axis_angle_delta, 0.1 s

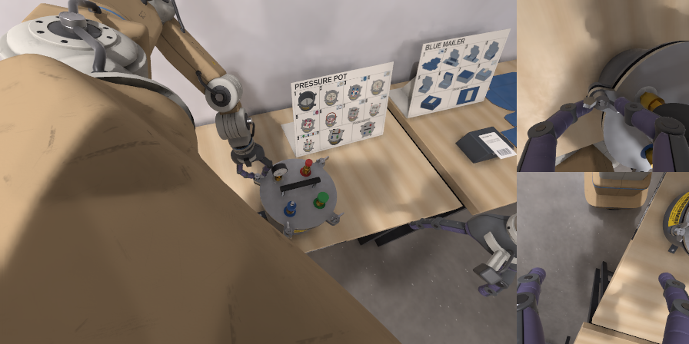R 399 -93 339, 0 0 -100, 0 100 0, 126, tips 0 -74 146, 0 74 147. L 249 345 173, 17 -15 -97, 85 -49 22, 23, tips 0 21 146, 0 -18 146. Base. Head 55 60. Camera 53 56 794, 29 41 -87, 82 -57 0

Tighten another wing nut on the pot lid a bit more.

right position: 0.0 0.0 0.0
left position: 0.0 0.1 -0.1; rotation: 0.14 -0.18 -0.97 3.8; gripper: 0.8; thumb: 0.0 -1.5 -0.5; index: 0.0 1.9 -0.7
base: 0.0 0.0 0.0
